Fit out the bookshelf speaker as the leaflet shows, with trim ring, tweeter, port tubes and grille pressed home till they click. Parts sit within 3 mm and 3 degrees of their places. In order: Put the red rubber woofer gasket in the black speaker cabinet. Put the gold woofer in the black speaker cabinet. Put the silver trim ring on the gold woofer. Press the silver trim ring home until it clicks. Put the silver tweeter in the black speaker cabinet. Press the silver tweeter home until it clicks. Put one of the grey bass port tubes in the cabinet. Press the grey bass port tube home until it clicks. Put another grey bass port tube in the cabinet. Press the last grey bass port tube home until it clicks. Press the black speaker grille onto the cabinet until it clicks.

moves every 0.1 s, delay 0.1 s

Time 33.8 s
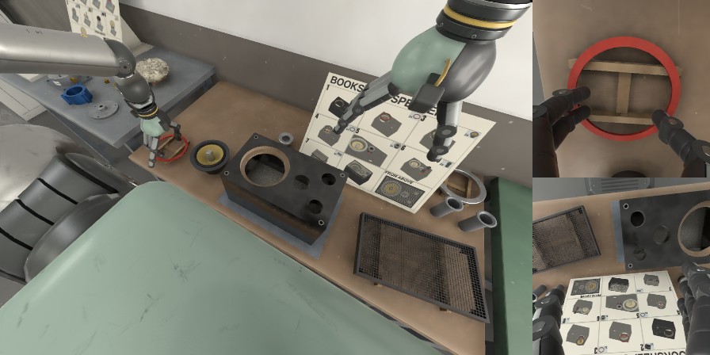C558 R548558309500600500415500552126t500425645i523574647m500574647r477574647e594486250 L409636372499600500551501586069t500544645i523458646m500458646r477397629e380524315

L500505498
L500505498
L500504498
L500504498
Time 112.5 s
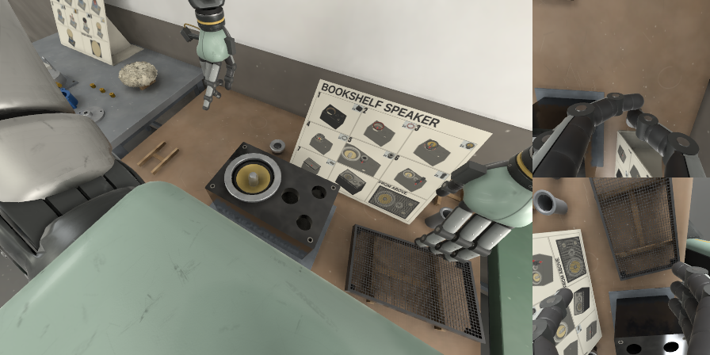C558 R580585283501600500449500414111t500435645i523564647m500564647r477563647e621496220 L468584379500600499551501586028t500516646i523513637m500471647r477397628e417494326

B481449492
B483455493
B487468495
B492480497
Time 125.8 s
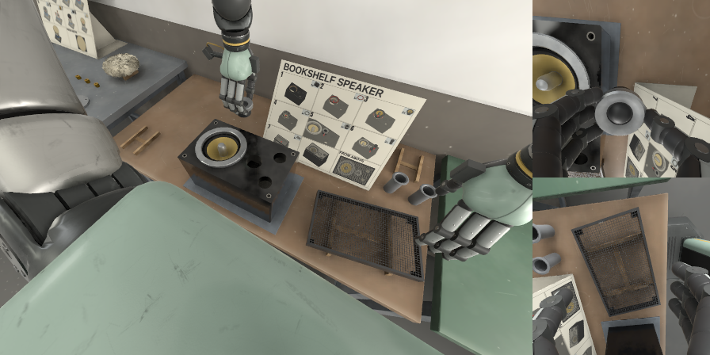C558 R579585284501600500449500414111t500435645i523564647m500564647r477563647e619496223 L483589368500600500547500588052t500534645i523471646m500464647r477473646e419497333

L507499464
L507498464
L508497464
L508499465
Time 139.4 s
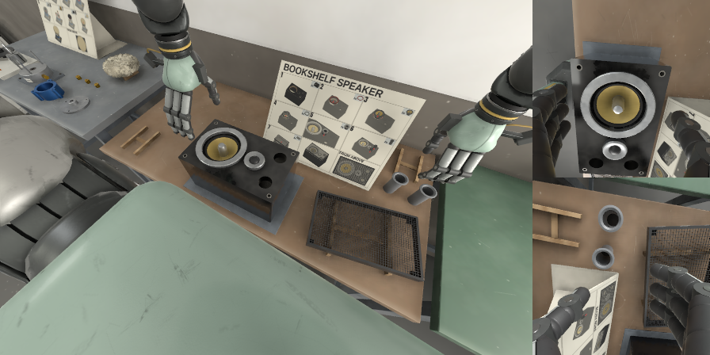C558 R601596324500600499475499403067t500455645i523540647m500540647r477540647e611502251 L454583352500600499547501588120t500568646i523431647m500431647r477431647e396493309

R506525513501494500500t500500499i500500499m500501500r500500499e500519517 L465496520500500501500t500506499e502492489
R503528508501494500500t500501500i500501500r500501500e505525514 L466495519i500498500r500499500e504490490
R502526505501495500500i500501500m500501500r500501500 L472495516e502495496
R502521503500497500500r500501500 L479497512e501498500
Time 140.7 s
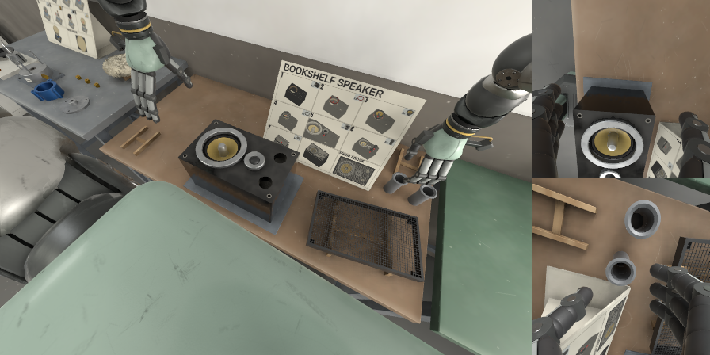C558 R603613331500600500487500401064t500458645i523540647m500540647r477540646e611514260 L434581365500600499547501588126t500576645i523426647m500426647r477426646e395490303

R500503499
R501505499
R501506498
R501506498
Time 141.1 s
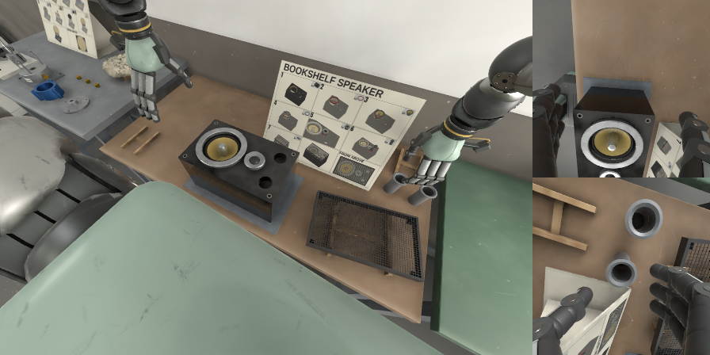C558 R603615331500600500487500401064t500458645i523540647m500540647r477540646e611515261 L433581365500600499547501588126t500576645i523426647m500426647r477426646e395490303

R500505499501499500500
R500505499
R500505499e502508503
R501505499e502509503
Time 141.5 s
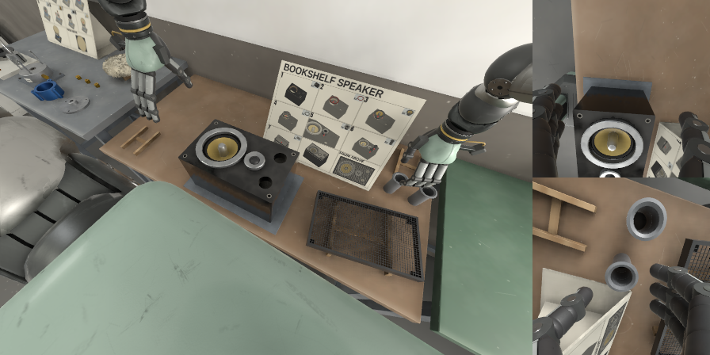C558 R603618331500600500488500401064t500458645i523540647m500540647r477540646e612516261 L433581365500600499547501588126t500576645i523426647m500426647r477426646e395490303

R501505499e502508502
R500504498e502508502
R500504498e501507503
R500504499e500506503
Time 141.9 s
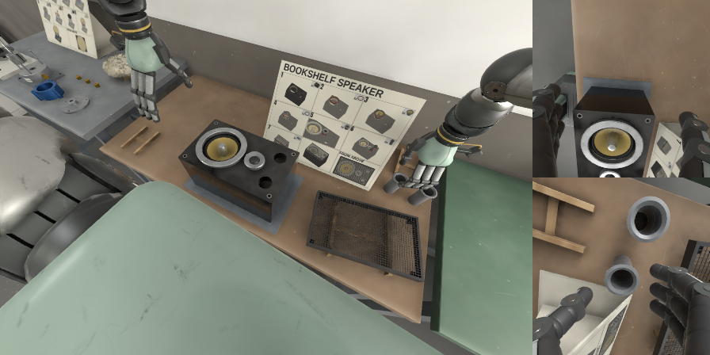C558 R603620331500600500488500401064t500458645i523540647m500540647r477540646e613520262 L433581365500600499547501588126t500576645i523426647m500426647r477426646e395490303

R500504499
R499504499
R500505498
R500505498
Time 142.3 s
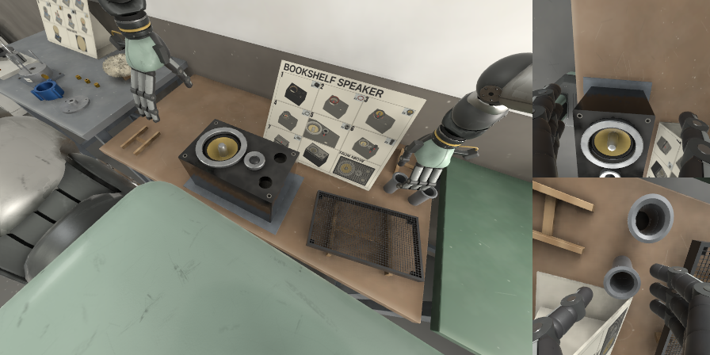C558 R603622331500600500488500401064t500458645i523540647m500540647r477540646e613521262 L433581365500600499547501588126t500576645i523426647m500426647r477426646e395490303

R500505498
R500505499500500499500
R500505499
R500505499
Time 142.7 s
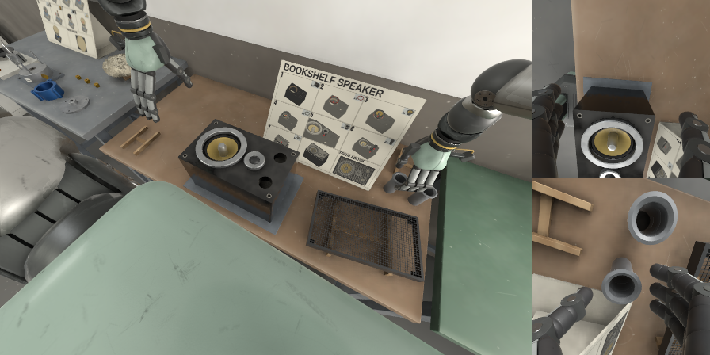C558 R603625331501600500488500401064t500458645i523540647m500540647r477540646e613523263 L433581365500600499547501588126t500576645i523426647m500426647r477426646e395490303

R500505498
R500505498
R501504498
hold
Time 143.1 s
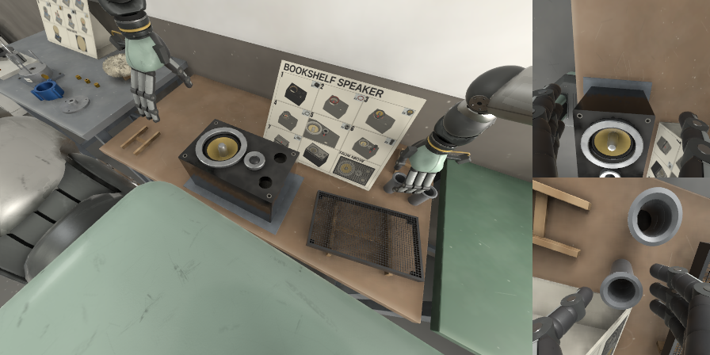C558 R603627331501600500488500401064t500458645i523540647m500540647r477540646e614524263 L433581365500600499547501588126t500576645i523426647m500426647r477426646e395490303

R500500499
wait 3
Rt500502500i500498500m500498500r500498500
R501498499t500506500i500494500m500494500r500494500
Rt500509500i500491500m500491500r500491500
Rt500512500i500489500m500489500r500488500
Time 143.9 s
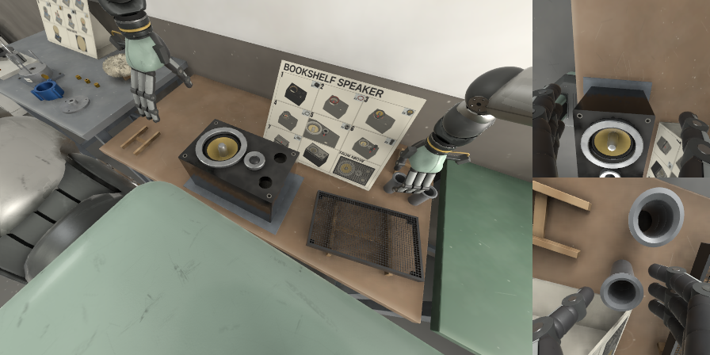C558 R603627331501600500488500401056t500462645i523536647m500536647r477536646e614524263 L433581365500600499547501588126t500576645i523426647m500426647r477426646e395490303

R500499499t500512500i500489500m500489500r500489500
Rt500504500i500498500m500498500r500498500
Rt500507498i500498499m500496499r500498499
Rt500510497i500497499m500493498r500498499
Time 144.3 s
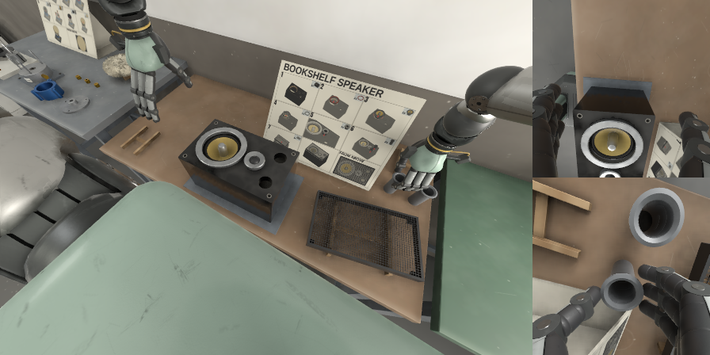C558 R603627331501600500488500401045t500469645i523528647m500531647r477528646e613524263 L433581365500600499547501588126t500576645i523426647m500426647r477426646e395490303

Rm500492498r500496499
Rt500511497i500494499m500489498r500495499
Rm500490498r500495499
Ri500496499m500489498
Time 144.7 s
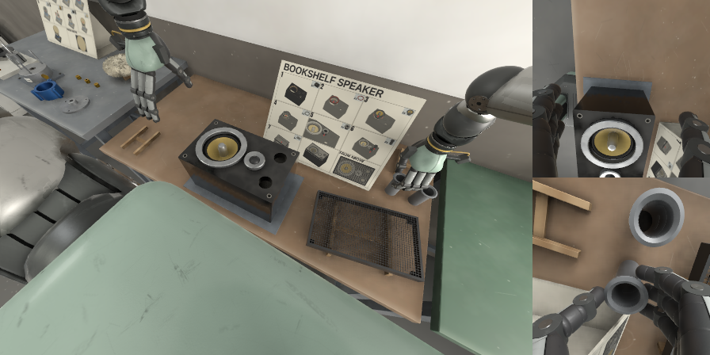C558 R603627331501600500488500401038t500474644i523524646m500530647r477524645e613524263 L433581365500600499547501588126t500576645i523426647m500426647r477426646e395490303

Ri500497500m500488498r500497500
Rt500508498
Rt500509498m500488498r500498500
Rm500487498r500498500
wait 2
R500495498
R500490498t500509498
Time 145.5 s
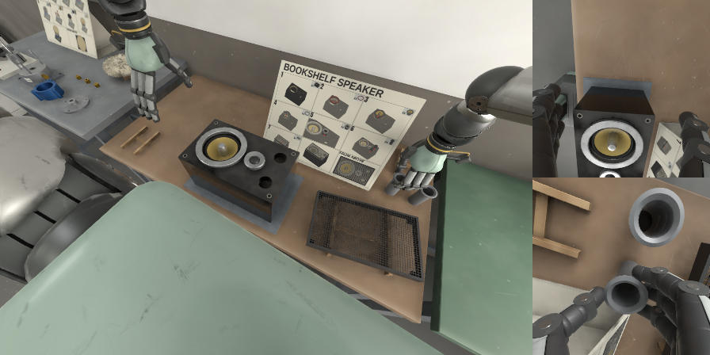C558 R603627331501600500488500401037t500474644i523521645m500529647r477521646e613524263 L433581365500600499547501588126t500576645i523426647m500426647r477426646e395490303

R501487498t500508499m500488498
R501486498
R500487499t500507499m500490498
R500490499m500492498r500499500
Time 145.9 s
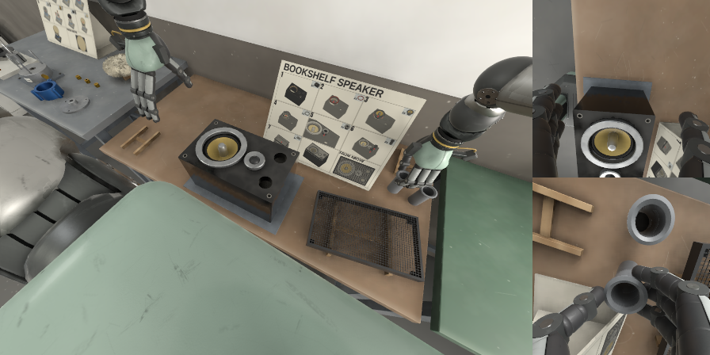C558 R603622331501600500488500401038t500473645i523521645m500529647r477521646e614521262 L433581365500600499547501588126t500576645i523426647m500426647r477426646e395490303

R500494499t500506499i500501500r500501500
Rt500505499i500502500m500493498
Rt500504499
Rt500503499r500501500
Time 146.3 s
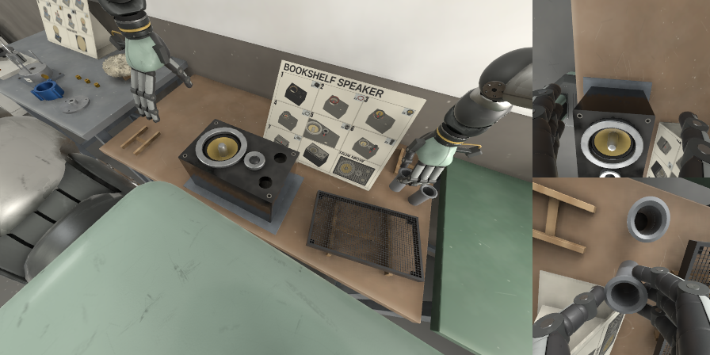C558 R603620331501600500488500401038t500473645i523522646m500529647r477522646e613520262 L433581365500600499547501588126t500576645i523426647m500426647r477426646e395490303

Rm500491498
R500497498t500505499
R500495498t500507498i500499500m500490498r500499500
R500491498t500509498i500498500r500498500
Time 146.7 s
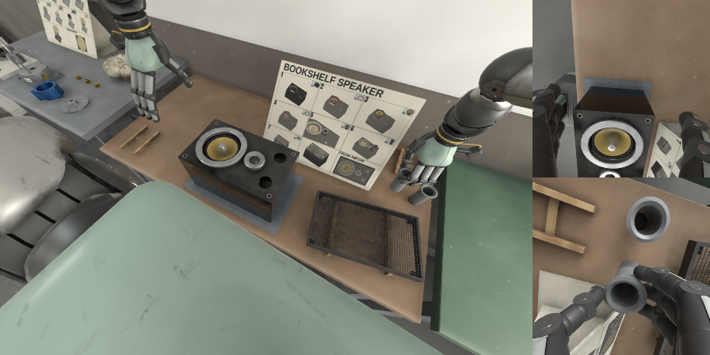C558 R603619331501600500488500401038t500472645i523522646m500529647r477523646e613520261 L433581365500600499547501588126t500576645i523426647m500426647r477426646e395490303

R499488497501500500500
R498484497m500490498
R497481496501500500500t500507498m500491498
R494479495t500506499
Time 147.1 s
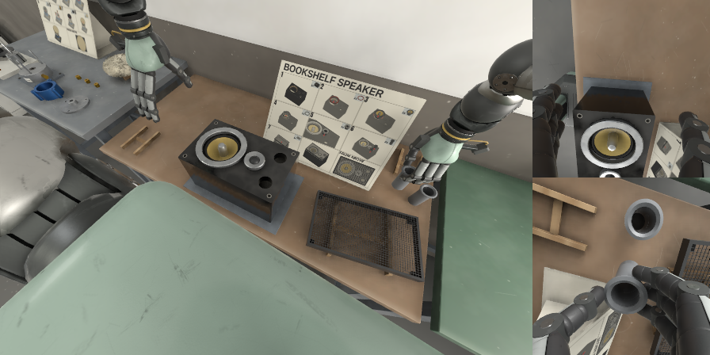C558 R603615330501600501488501401038t500473645i523521646m500529647r477522646e613517260 L433581365500600499547501588126t500576645i523426647m500426647r477426646e395490303

R491478493501500500500t500505499i500501500m500492498
R486475491502500500500t500504499r500501500
R481475489m500493499
R477475489501500500500t500504499e496484492
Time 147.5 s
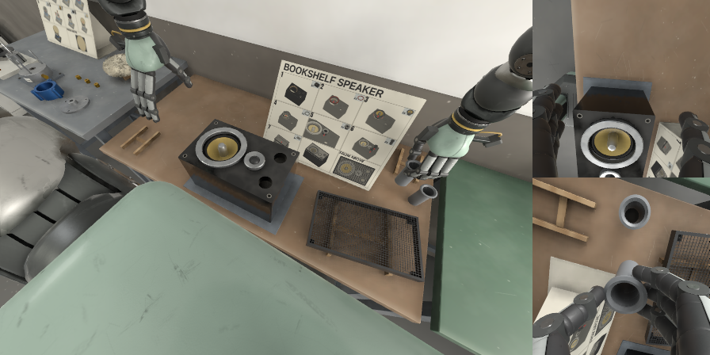C558 R599605328501600503488503401038t500473645i523521646m500529647r477522646e614512256 L433581365500600499547501588126t500576645i523426647m500426647r477426646e395490303

R475476490502500501500m500491498e496485493
R475477489t500505499
R475477489501500500500
R475477489501500500500r500499500e490480494
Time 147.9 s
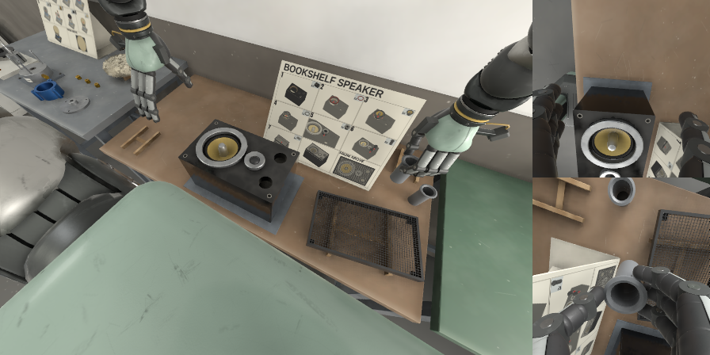C558 R588595324501600505488505401038t500473645i523522646m500529647r477522646e613506252 L433581365500600499547501588126t500576645i523426647m500426647r477426646e395490303

R474479490502500500500e487478494
R472483494e488485499
R470488499501500501500e488492506
R468493503501499501500
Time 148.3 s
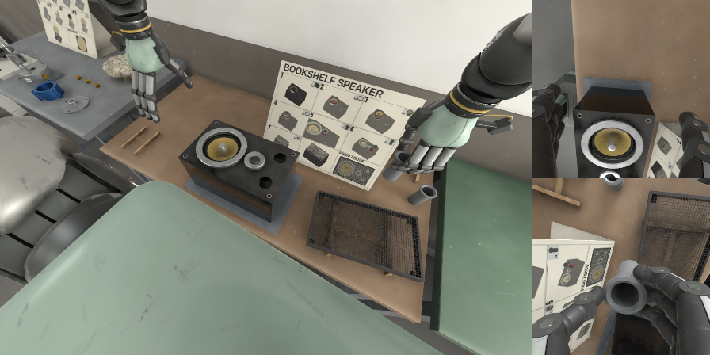C558 R576586321501600508488508401038t500473645i523522646m500529647r477522646e608498250 L434581365500600499547501588126t500576645i523426647m500426647r477426646e395490303

R468497506502500500500
R466499507502500500500
R464500506
R465499505502500500500
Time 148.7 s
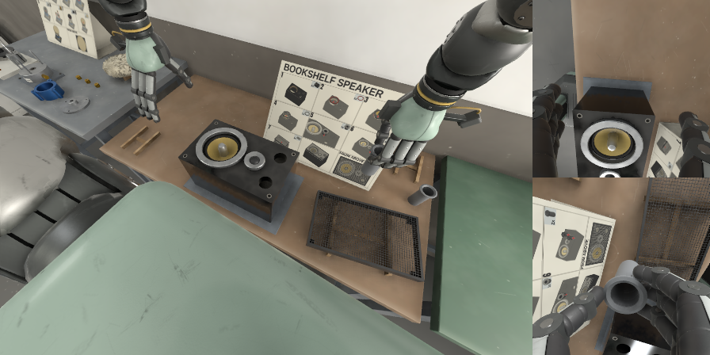C558 R560584324501599510488510401038t500473645i523522646m500529647r477522646e600496257 L434581365499600499547501588126t500576645i523426647m500426647r477426646e395490303

R466498505
R466498506502500501500
R467497508502500501500
R465497508
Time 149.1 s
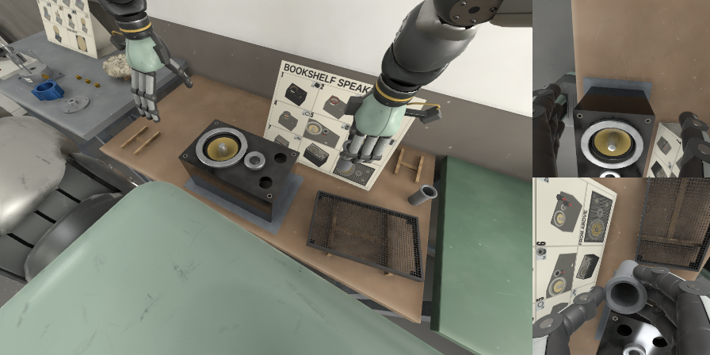C558 R547584326501599512488512401038t500473645i523522646m500529647r477522646e594496262 L434581365500600499547501588126t500576645i523426647m500426647r477426646e395490303

R464497507e470497516
R464498507
R464499508
R466500508
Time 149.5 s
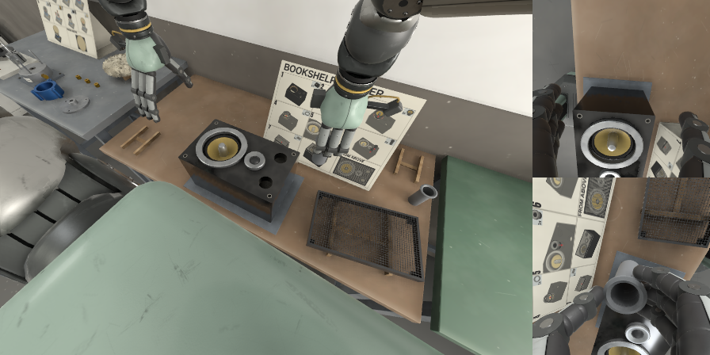C558 R531583330501599513488513402038t500473645i523522646m500529647r477522646e582495269 L434581365499600499547501588126t500576645i523426647m500426647r477426646e395490303

R468500507
R471500505
R475501504
R481503503
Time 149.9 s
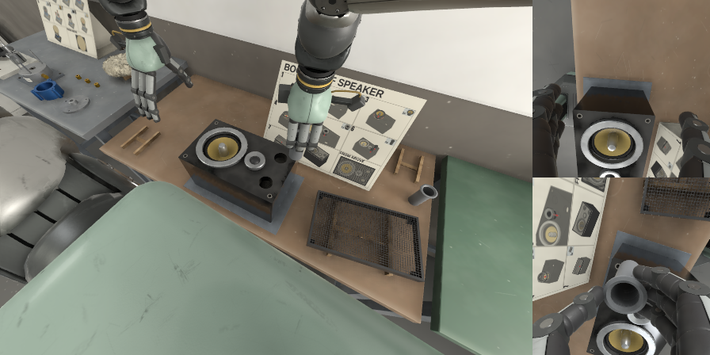C558 R515584334501599513488513402038t500473645i523522646m500529647r477522646e568496276 L434581365500600499547501588126t500576645i523426647m500426647r477426646e395490303

R486505501
R491507500
R495506500
R498504499
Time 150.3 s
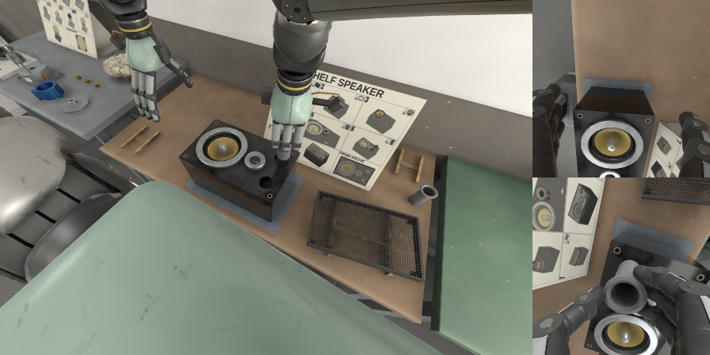C558 R510586336501599513488513402038t500473645i523522646m500529647r477522646e565498277 L434581365500600499547501588126t500576645i523426647m500426647r477426646e395490303

R499502499
hold
hold
hold
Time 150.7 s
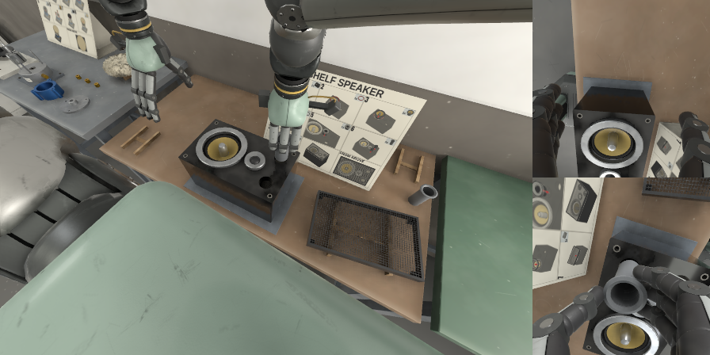C558 R509588336501599513488513402038t500473645i523522646m500529647r477522646e564499278 L434581365500600499547501588126t500576645i523426647m500426647r477426646e395490303

R500500499
R500501499
R500502499
R500502499
R500502499
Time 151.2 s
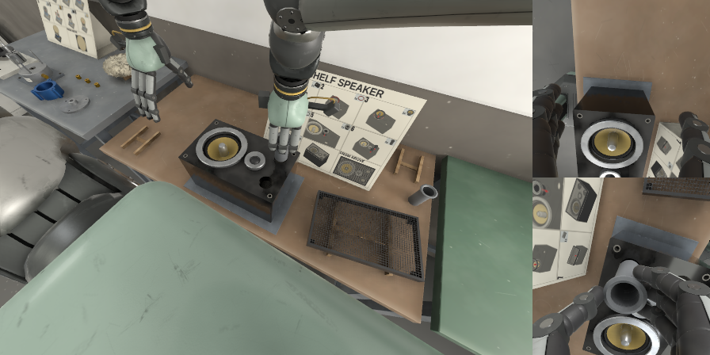C558 R509588336501599513488513402038t500473645i523522646m500529647r477522646e564499279 L434581365500600499547501588126t500576645i523426647m500426647r477426646e395490303

R500502498
R501502498
R501502498
R501502498
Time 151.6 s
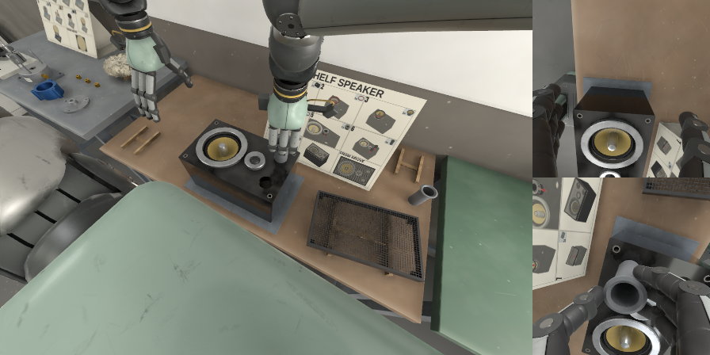C558 R509590336501599513488513402038t500473645i523522646m500529647r477522646e564500279 L434581365500600499547501588126t500576645i523426647m500426647r477426646e395490303

R500502499
R500502499
R500502499
R500502499
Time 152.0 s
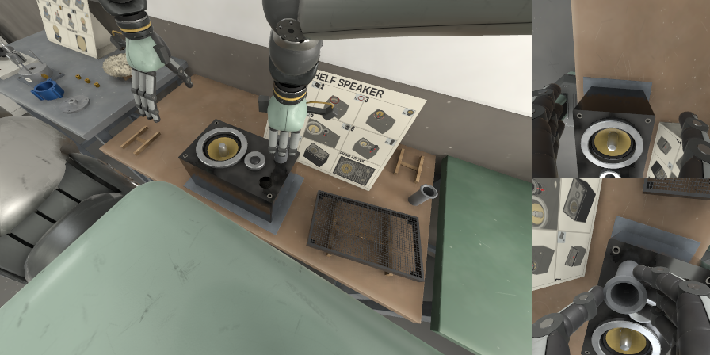C558 R509591336501599513488513402038t500473645i523522646m500529647r477522646e564500279 L434581365500600499547501588126t500576645i523426647m500426647r477426646e395490303

R500503499
R500504498
R501505497
R501505497
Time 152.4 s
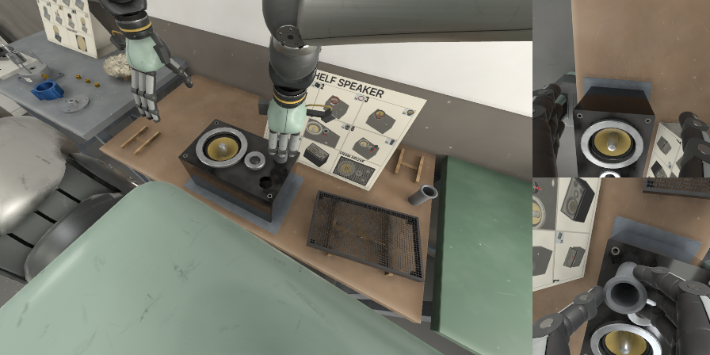C558 R509593336501599513488513402038t500473645i523522646m500529647r477522646e564501280 L434581365500600499547501588126t500576645i523426647m500426647r477426646e395490303

R500504498
R500504499
R500505499
R500506499
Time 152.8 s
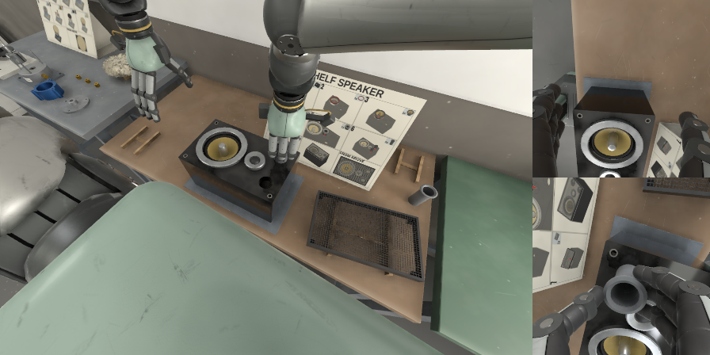C558 R509595336501599513488513402038t500473645i523522646m500529647r477522646e565503281 L434581365500600499547501588126t500576645i523426647m500426647r477426646e395490303

R500505499
R500505498
R500505498
R500505498
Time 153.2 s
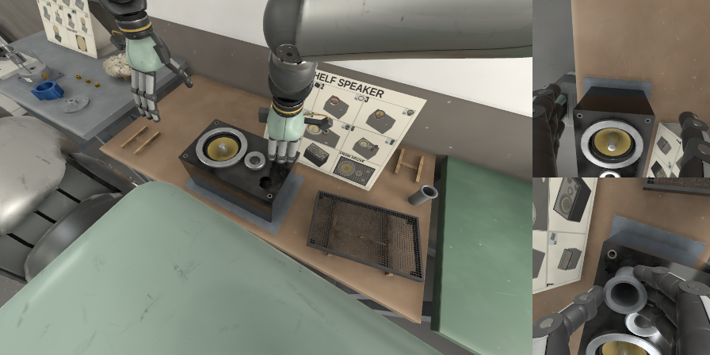C558 R509598336501599513488513402038t500473645i523522646m500529647r477522646e565505282 L434581365500600499547501588126t500576645i523426647m500426647r477426646e395490303

R501504499
R501504499
R501504499
R500503498
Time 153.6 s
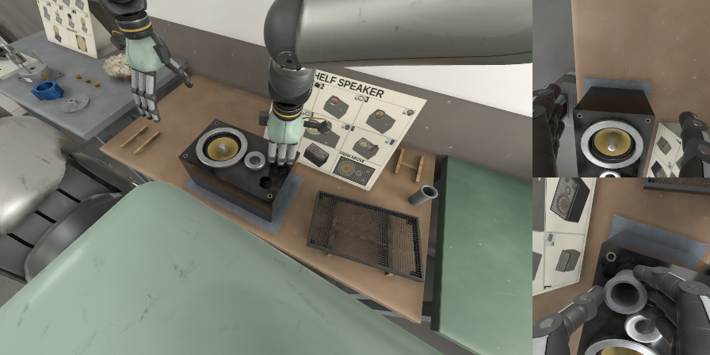C558 R509601336501599513488513402038t500473645i523522646m500529647r477522646e565506283 L434581365500600499547501588126t500576645i523426647m500426647r477426646e395490303

R500503498
R500502499
R500501499
hold
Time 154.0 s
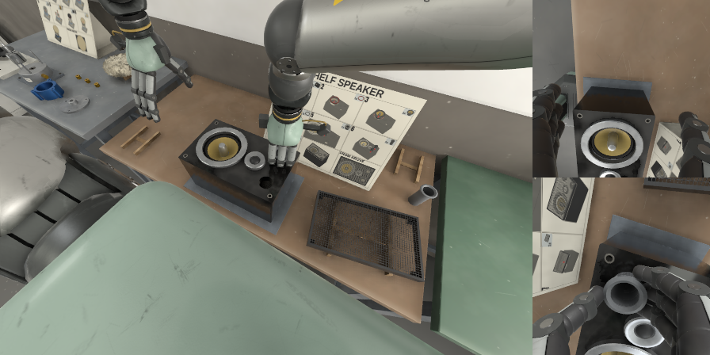C558 R509602336501599513488513402038t500473645i523522646m500529647r477522646e565506283 L434581365500600499547501588126t500576645i523426647m500426647r477426646e395490303

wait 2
Rt500502499m500496499
Rt500501500m500499500
Rt500499500i500501500m500501500r500501500
hold
Rt500499500i500502500m500501500r500502500
Rt500498500i500502500m500501500r500502500
Rt500494500i500506500m500505500r500506500
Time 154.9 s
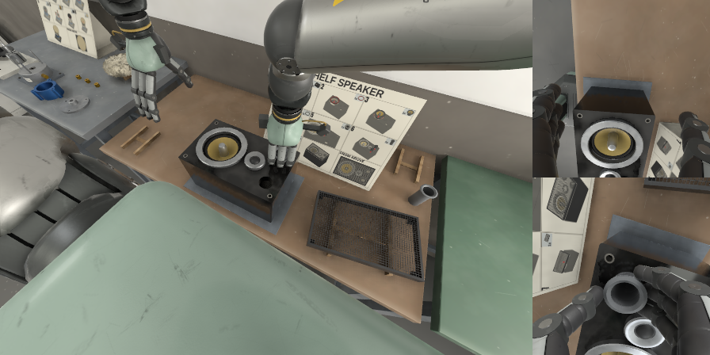C558 R509602336501599513488513402042t500471645i523523646m500531647r477523646e565507283 L434581365500600499547501588126t500576645i523426647m500426647r477426646e395490303

Rt500493500i500510501m500508500r500510501
Rm500506500
hold
Ri500503500m500500499r500503500
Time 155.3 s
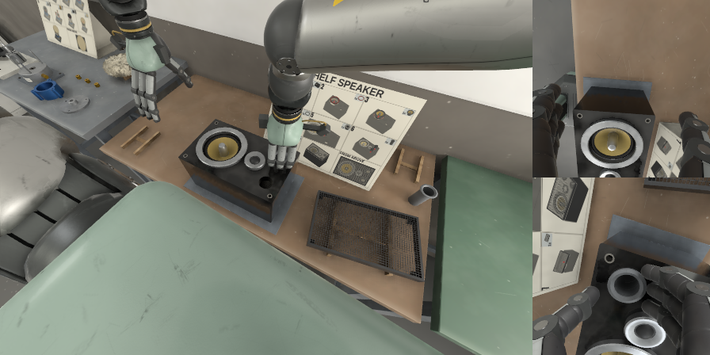C558 R509602336501599513488513402054t500465645i523532646m500537647r477532647e565507283 L434581365500600499547501588126t500576645i523426647m500426647r477426646e395490303

Rm500499500
Rm500498500
R501498498498500500500m500497500r500501500
R500496499495500500500m500498500
R500496499494500500500
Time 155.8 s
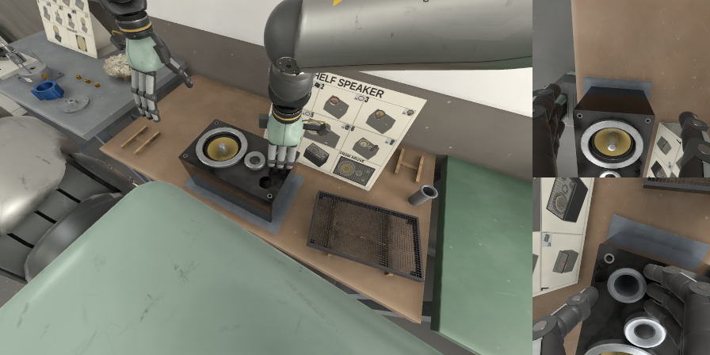C558 R509602336501599511488511401053t500464645i523534646m500535647r477534647e564507283 L434581365500600499547501588126t500576645i523426647m500426647r477426646e395490303

R500497498494500500500
R500498497494500500500
R500498497495500500500
R500499497
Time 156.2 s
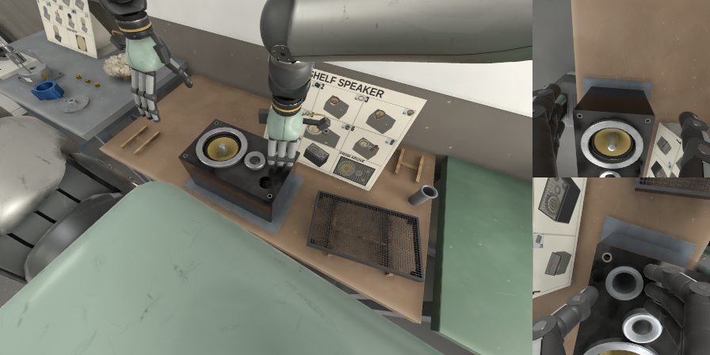C558 R509601336500600503488503401052t500464645i523534646m500534647r477534647e561507284 L434581365500600499547501588126t500576645i523426647m500426647r477426646e395490303

hold
R500499498
hold
Rt500503500i500498500m500497500r500497500
R501500499t500506500i500494500m500494500r500494500
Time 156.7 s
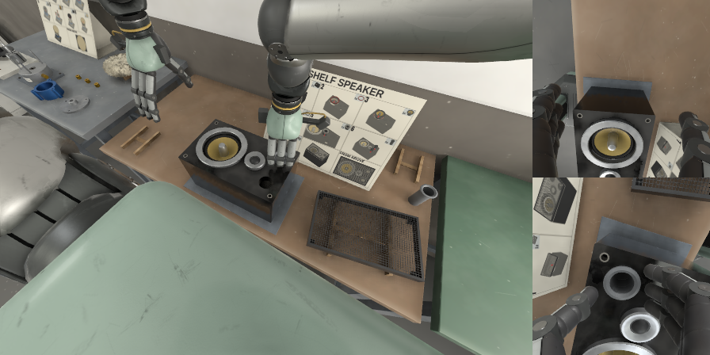C558 R508600335501600500488501401052t500464645i523534646m500534647r477534647e560507284 L434581365500600499547501588126t500576645i523426647m500426647r477426646e395490303

R501501499t500510500i500491500m500491500r500491500
R501501498t500512500i500489500m500489500r500489500
Rt500503499i500499500m500498500r500498500
R500500498t500501500i500499500m500499500r500499500
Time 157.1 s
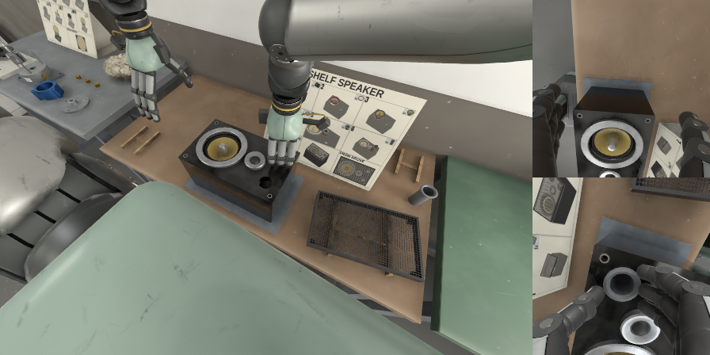C558 R509601335501600500488501401034t500473645i523525647m500525647r477525647e560507284 L434581365500600499547501588126t500576645i523426647m500426647r477426646e395490303

Rt500502500i500498500m500498500r500498500
Rt500502500i500499500m500498500r500498500
R501500498t500507498i500497499m500496499r500496499
Rt500502500i500499500m500498500r500498500
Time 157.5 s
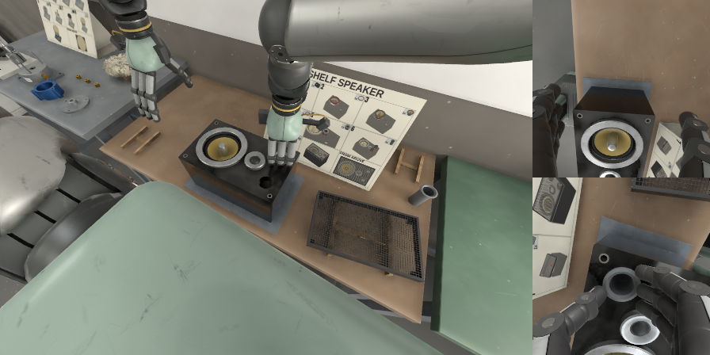C558 R508601335501600501488501401031t500475645i523524646m500524647r477523647e560508284 L434581365500600499547501588126t500576645i523426647m500426647r477426646e395490303

hold
Rt500504499i500497500m500497500r500497500
Rt500501500i500499500m500498500r500499500
Rt500502500r500499500
Rt500499501i500499500
hold
R500500499
R500501499
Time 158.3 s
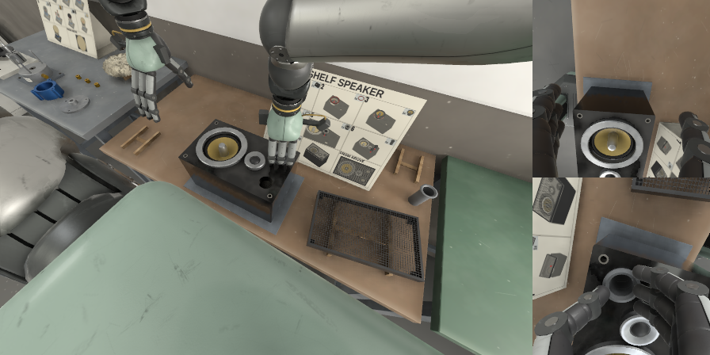C558 R509601335501600500488501401025t500478645i523521646m500521647r477521647e561508284 L434581365500600499547501588126t500576645i523426647m500426647r477426646e395490303

R500502499
R501502499
R501502498
R501502498
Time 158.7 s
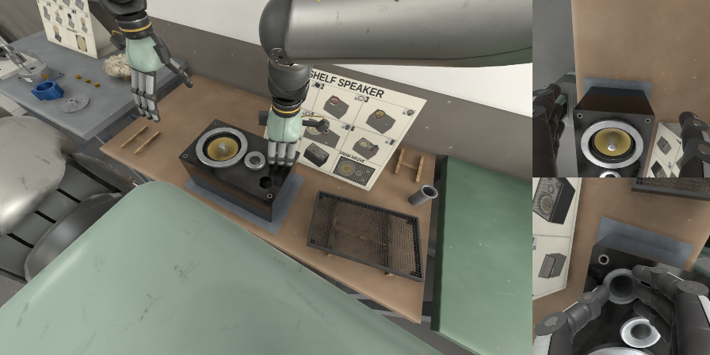C558 R509603335501600500488501401025t500478645i523521646m500520646r477521647e561508285 L434581365500600499547501588126t500576645i523426647m500426647r477426646e395490303

R500503498
R500503499
R500504499m500501501e496500501
R500505499m500502501
